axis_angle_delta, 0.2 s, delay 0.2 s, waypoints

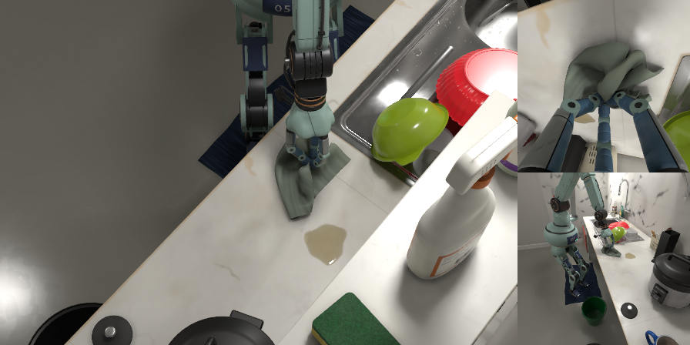R 473 -10 843, 33 -1 -95, -9 99 -4, 1, tips 0 -6 147, 7 7 146, -8 6 147. Camera 1277 -142 2401, -45 1 -89, 8 100 -2

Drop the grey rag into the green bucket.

position: 1.4 0.5 5.9; rotation: -0.96 0.02 0.29 0.6; gripper: 4.6; thumb: 0.0 3.3 -2.5; index: -3.5 -2.4 -3.6; middle: 3.7 -2.2 -3.9
